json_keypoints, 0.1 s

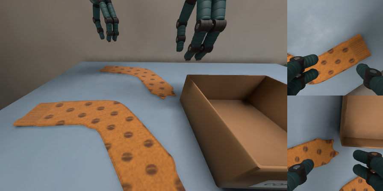R 443 -50 143, 0 0 -100, -97 -24 0, 56, tips 0 -39 146, 12 33 146, -12 33 146. L 583 211 153, 0 0 -100, 59 81 0, 54, tips 0 40 146, 12 -32 147, -12 -32 147. Base. Head 9 37. Camera 190 13 191, 79 12 -61, 15 -99 0
{"right": {"points": [443.1, -49.8, 263.2, 480.0, -40.9, 143.2, 406.4, -59.2, 143.2], "thumb": [0.0, -39.5, 145.6], "index": [11.5, 33.5, 146.5], "middle": [-11.5, 33.5, 146.5]}, "left": {"points": [583.8, 211.0, 273.1, 605.4, 241.2, 153.0, 561.3, 181.2, 153.1], "thumb": [0.0, 39.6, 145.9], "index": [11.5, -32.0, 146.6], "middle": [-11.5, -32.0, 146.6]}, "base": [0.0, 0.0, 0.000], "head": [0.150, 0.650]}

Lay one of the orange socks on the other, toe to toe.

{"right": {"points": [451.1, -33.3, 248.9, 477.6, -22.5, 128.9, 424.6, -44.8, 129.0], "thumb": [0.0, -27.4, 145.6], "index": [11.5, 24.3, 146.5], "middle": [-11.5, 24.3, 146.5]}, "left": {"points": [600.2, 228.8, 254.6, 609.0, 257.0, 134.6, 591.4, 200.9, 134.6], "thumb": [0.0, 27.9, 145.9], "index": [11.5, -26.9, 146.6], "middle": [-11.5, -26.9, 146.6]}, "base": [0.0, -0.1, 0.000]}
